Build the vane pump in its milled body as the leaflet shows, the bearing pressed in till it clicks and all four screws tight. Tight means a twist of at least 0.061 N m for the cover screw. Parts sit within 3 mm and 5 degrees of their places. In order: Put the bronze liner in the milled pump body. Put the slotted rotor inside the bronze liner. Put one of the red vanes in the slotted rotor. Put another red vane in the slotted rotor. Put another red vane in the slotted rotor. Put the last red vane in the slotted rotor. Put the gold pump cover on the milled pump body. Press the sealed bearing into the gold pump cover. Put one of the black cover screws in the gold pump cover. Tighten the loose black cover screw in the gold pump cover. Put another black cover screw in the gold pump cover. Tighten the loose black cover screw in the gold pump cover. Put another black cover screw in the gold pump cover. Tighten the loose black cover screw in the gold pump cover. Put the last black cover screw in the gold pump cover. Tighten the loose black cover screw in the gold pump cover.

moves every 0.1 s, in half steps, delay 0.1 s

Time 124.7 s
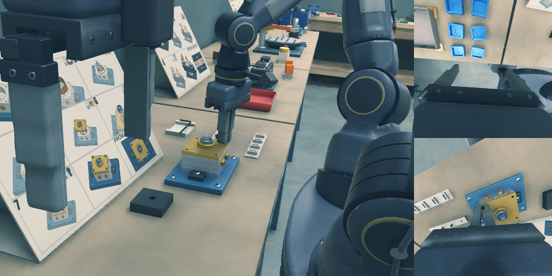C522 R514588464498600502438500422007e572481484 L483537320500600500527500596110e561478313

R503500499500606500500
R503500499500606500500
R503500499500608500500
R503498499500604500500
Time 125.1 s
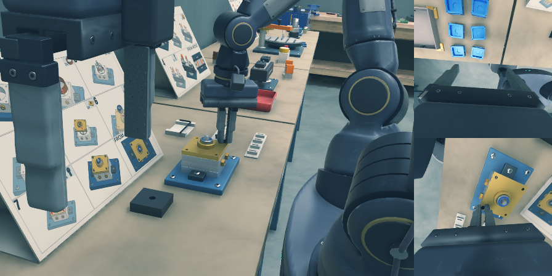C522 R515588464500600502400500492007e571480482 L483537320500600500527500596110e561478313

R501498498500606500500
R501498498500608500500
R501498498500608500500
R501498498500606500500
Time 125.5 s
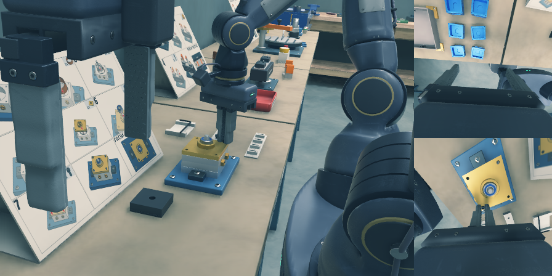C522 R515588464502600502425500567007e570479480 L483537320500600500527500596110e561478313

R501498498500608500500
R501498498499606502500
R501498498499606502500e503498499
R500498500500606500500
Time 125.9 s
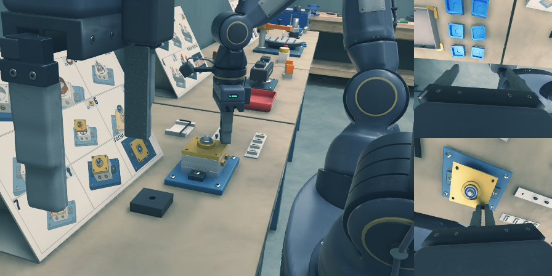C522 R515589464503600500497501600007e570478478 L483537320500600500527500596110e561478313

R500498500500606500500
R500500500502606501500
R501500503502606501500
R501500503500606500500
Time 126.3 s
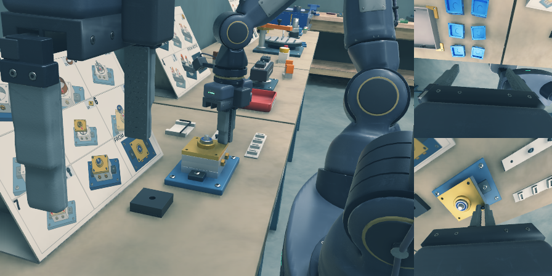C522 R514589463501600498577500564007e571477477 L483537320500600500527500596110e561477313

R500498504500608500500
R501498503500606500500
R501498503502604501500
R501498503502608501500
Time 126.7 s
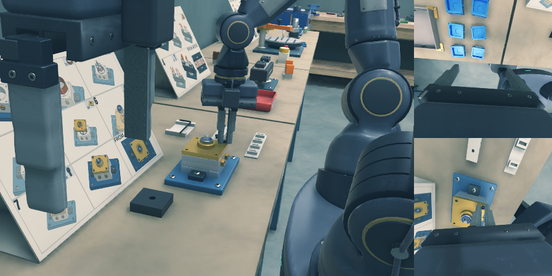C522 R514589463500600497599500488007e571476475 L483537320500600500527500596110e561477313

R501498503500606500500
R501498503500608500500
R501498503502598501514
R501498503502562501507
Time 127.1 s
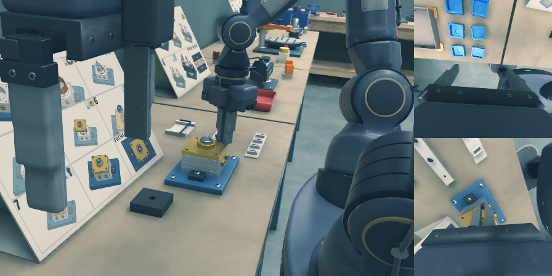C522 R514589464498600498567500426007e571476473 L483537320500600500527500596110e561477313

hold
hold
hold
R503500499
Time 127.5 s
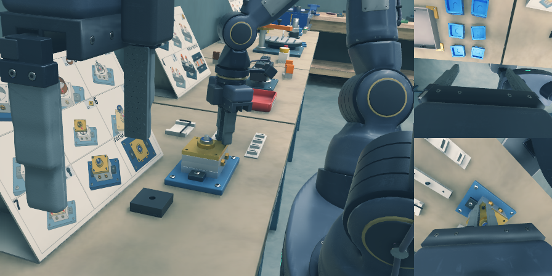C522 R514588464497600499544501410014e571475472 L483537320500600500527500596110e561477313

hold
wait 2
R503498499500456500500
R503496499500410500500
R503494499500392500500
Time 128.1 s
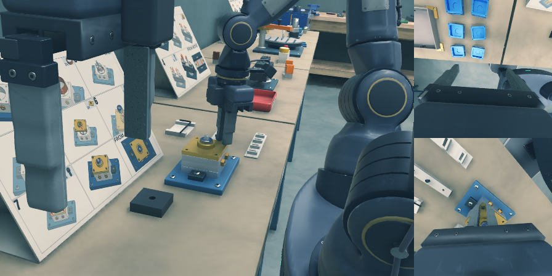C522 R514589464498600499555501417014e571476473 L483537320500600500527500596110e561477313

R503496499500392500500
R503496499500394500500
R502496501500394500500
R502496501500392500500
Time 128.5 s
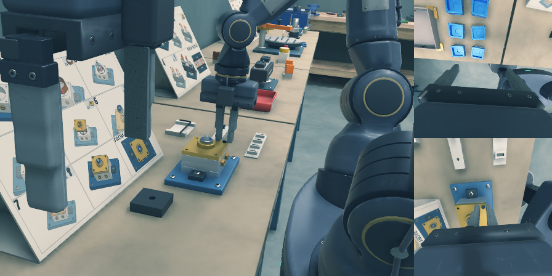C522 R514588464499600498599501483014e572476474 L483537320500600500527500596110e561477313

R503498499500394500500
R503496499500394500500
R502496501500392500500
R502498501500394500500
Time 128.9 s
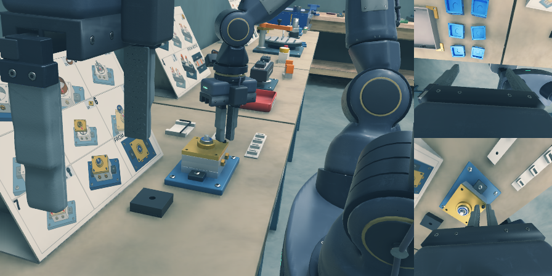C522 R514587463501600498580501560014e572477476 L483537320500600500527500596110e561477313

R503498499500394500500e499506513
R503498499500392500500
R502498501500394500500
R502498501500392500500
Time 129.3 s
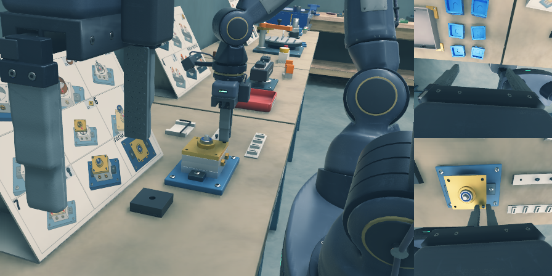C522 R514587463502600499512501599014e572478478 L483537320500600500527500596110e561477313

R502500501500392500500
R502500501500392500500
R502500501502392501500
R502500501500394500500
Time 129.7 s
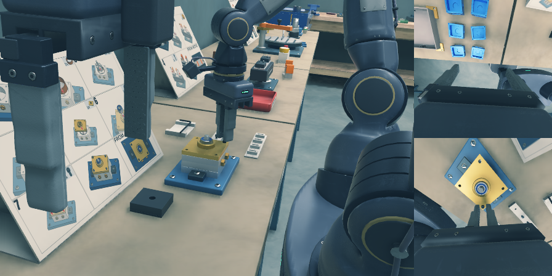C522 R514587464502600501428501570014e571479480 L483537320500600500527500596110e561477313

R502500501500394500500
R502500501500394500500
R502498501500392500500
R502498501500394500500
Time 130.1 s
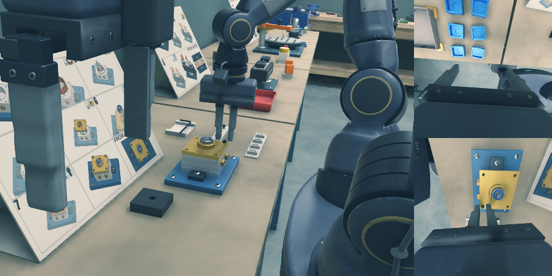C522 R514587464501600502400501506014e572479481 L483537320500600500527500596110e561477313

R502500501499396502486
R501500498499394502500
R501500498500394500500
R501500498500392500500
